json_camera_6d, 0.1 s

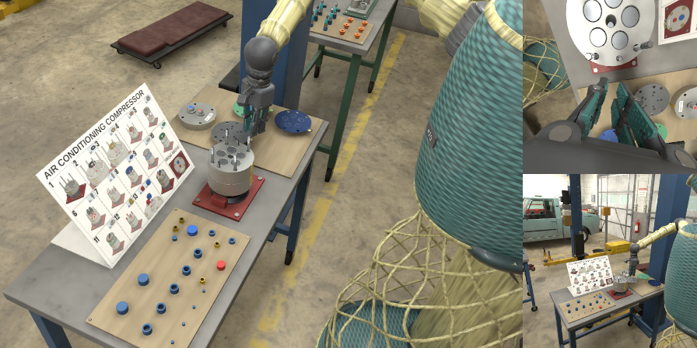R -20 -136 1318, -9 73 68, -63 -57 52, 17. Camera 991, 7 -72 -69
{"arm": {"position": [-0.020, -0.136, 1.318], "rotation": [-0.768, 0.387, -0.511, -0.634, -0.569, 0.523], "gripper": 0.017}}

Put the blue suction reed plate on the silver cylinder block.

{"arm": {"position": [0.023, -0.149, 1.356], "rotation": [-0.895, 0.211, -0.394, -0.429, -0.651, 0.627], "gripper": 0.017}}
